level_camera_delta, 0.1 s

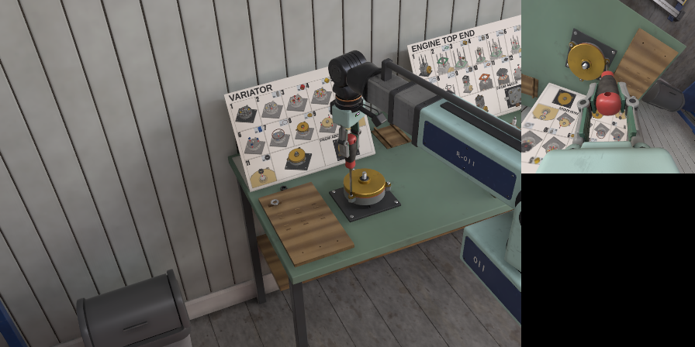R 134 901 1228, 0 100 0, -68 0 -73, 31. Base. Camera 1120, -7 62 78, 99 11 0

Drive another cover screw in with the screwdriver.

R499503503500578500491 B500500500
